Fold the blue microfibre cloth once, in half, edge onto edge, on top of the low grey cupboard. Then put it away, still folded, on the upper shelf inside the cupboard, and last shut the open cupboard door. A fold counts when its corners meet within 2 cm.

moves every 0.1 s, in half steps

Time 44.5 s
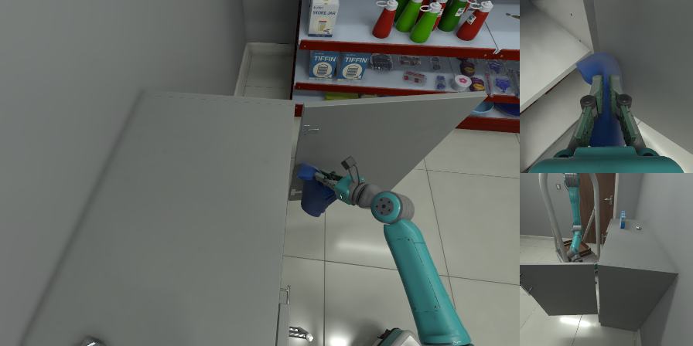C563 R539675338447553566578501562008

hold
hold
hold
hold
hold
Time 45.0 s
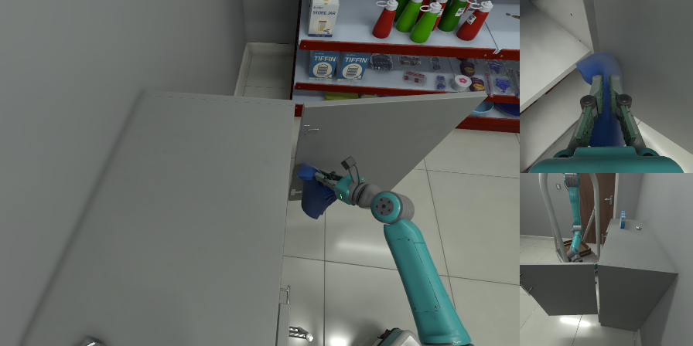C563 R539675338447553566578501562008

hold
R465500491500498498500
R428502481500496498500
R412504477502496500500
R415504475502496502500
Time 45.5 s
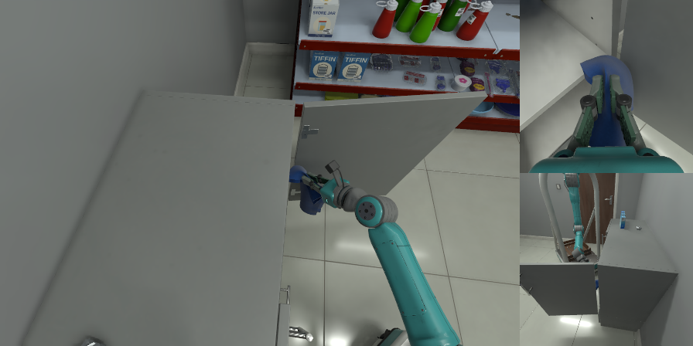C563 R527675335446553565577500564008

R415502475500494500500
R415500475500494500500
R415498475500494502500
R415496475497494504500
R415494475497492504500
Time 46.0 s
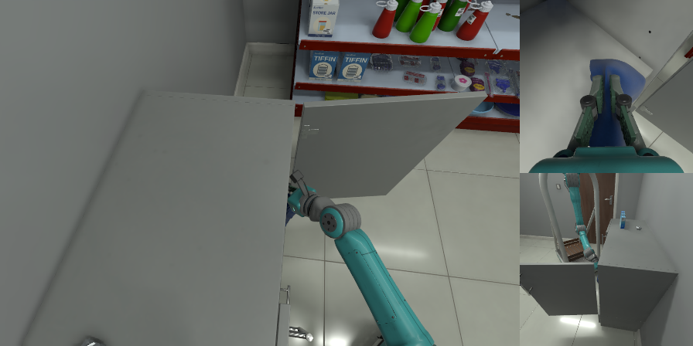C563 R503676329442553562573501568008

R415492473497490504500
R415490473497490504500
R415488473499492504500
R417490472499492504500
R419490470497490506500
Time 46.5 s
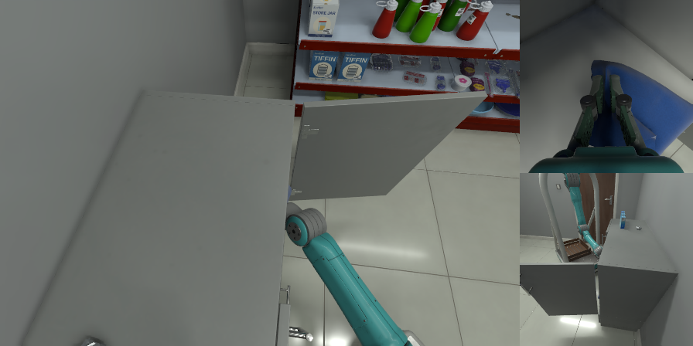C563 R480675322436552557568504573008

R424490467495490505500
R429492459493488507500
R437492450484484512500
R445492448478482515500
R450492440473480516500
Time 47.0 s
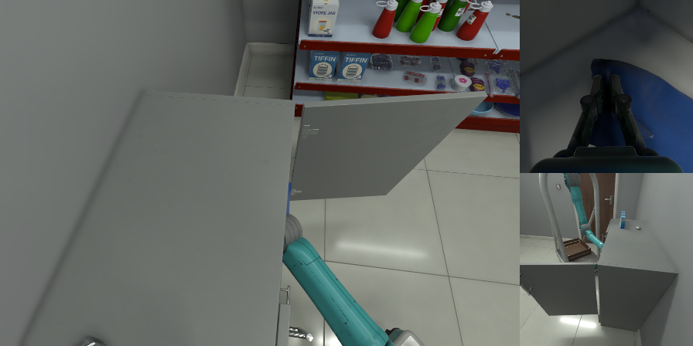C563 R461673310426552543558518579008

R455492435471478516500
R461494432473478516500
R466498430473476516500
R474504429476472513500
R484506433479470507500
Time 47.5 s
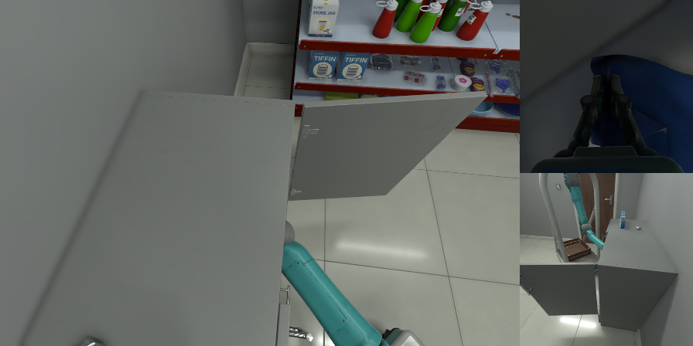C563 R450673292414548514538544582008

R491510434481470505500
R495516435483470504500
R499520437488470502500
R502520442490470501515
R504510462494482499510
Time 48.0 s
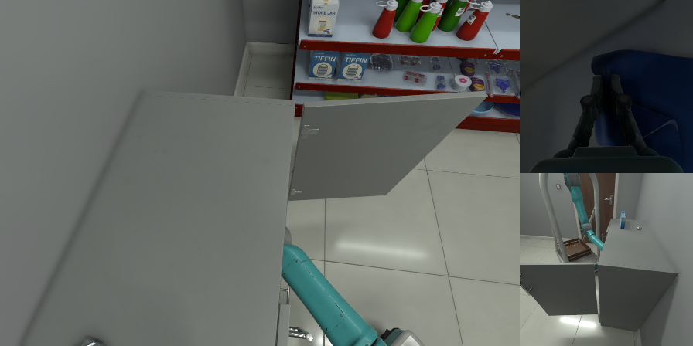C563 R449678275413546485515555582007

R502500484498492500527
R501496492
R501494494500498500538
R501494494500500500500
R505490497
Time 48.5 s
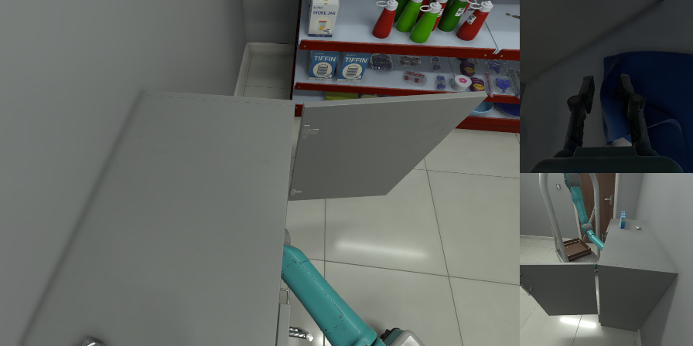C563 R449678272413547482513556582041

R527474510504500501500
R553460526510500501500
R571464541522498501500
R578476546532496503500
R580480550536498503500
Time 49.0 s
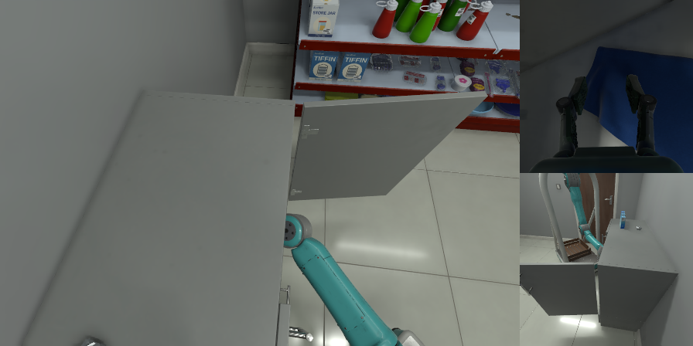C563 R463671280413548488511542590052

R580482550536498501500
R580482550538498502500
R580484550538498502497
R580482550536498503500
R574482547534498503500
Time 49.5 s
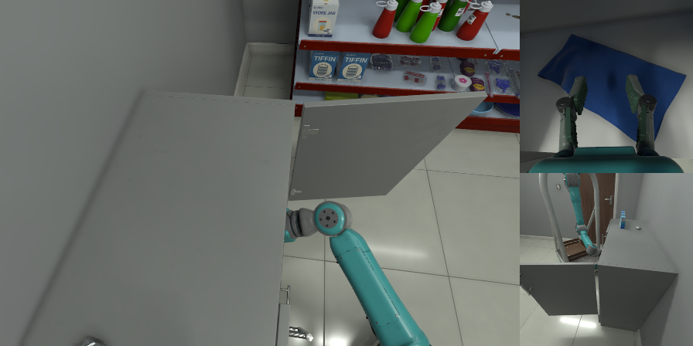C563 R485666294412548503509509599052

R544490529522498501500
R515496508
hold
hold
hold
hold
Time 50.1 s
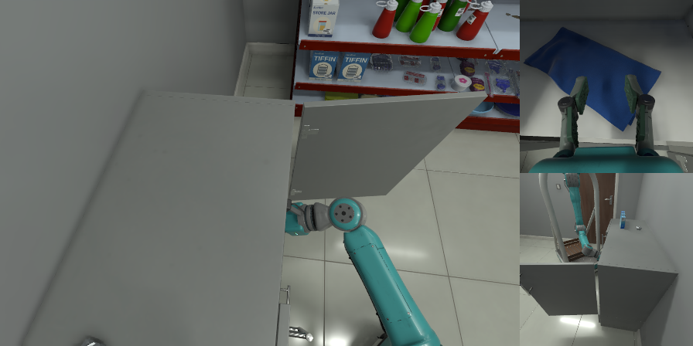C563 R491666298412547507508500600049

hold
hold
hold
R498498498
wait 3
R505508505499514496497
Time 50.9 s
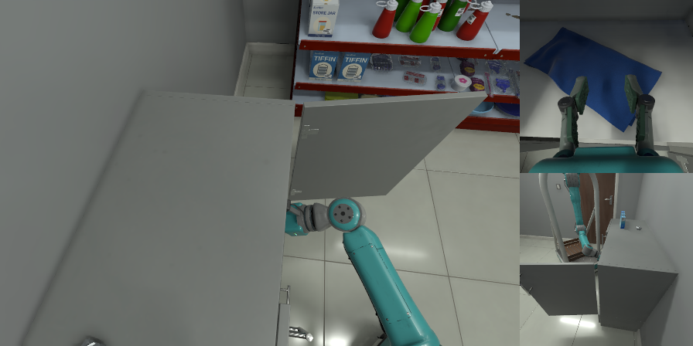C563 R490666298412547508509500600049

R510518512495528491493
R512524512496534489500
R512524512497534490489
R510524512497532490500
R512524512496532489496
